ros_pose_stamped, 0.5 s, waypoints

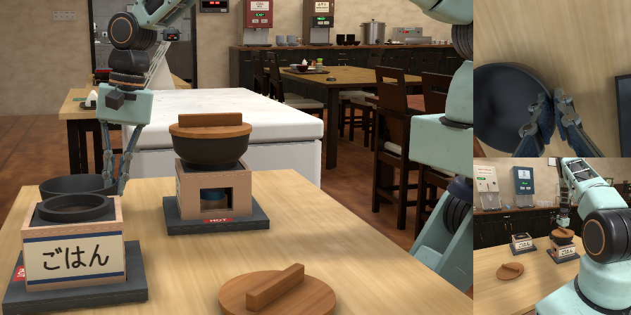R 578 -341 50, 16 -3 -99, -97 17 -16, 7. Base. Camera 773 691 332, -38 -90 -22, -92 39 -1
pose: {position: {x: 0.5782, y: -0.3406, z: 0.0501}, orientation: {x: -0.641, y: 0.763, z: -0.063, w: 0.053}}
gripper: {position: 0.0067}
base: {forward: 0.0000, left: 0.0000, turn_left: 0.000}

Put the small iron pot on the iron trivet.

pose: {position: {x: 0.5791, y: -0.3393, z: 0.0664}, orientation: {x: -0.642, y: 0.762, z: -0.063, w: 0.053}}
gripper: {position: 0.0000}
base: {forward: -0.0001, left: -0.0001, turn_left: 0.000}
